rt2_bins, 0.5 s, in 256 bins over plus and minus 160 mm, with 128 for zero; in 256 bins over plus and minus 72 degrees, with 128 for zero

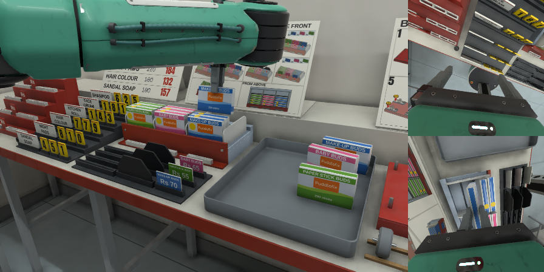R 656 -364 1014, -19 5 -98, -96 22 20, 18. L 557 249 1102, 0 0 -100, 0 -100 0, 110. Base. Camera -194 -627 1226, 87 32 -38, 33 -94 -5

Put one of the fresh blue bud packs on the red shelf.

0 128 128 120 128 128 128 222 128 128 128 128 128 128 0 128 128 128
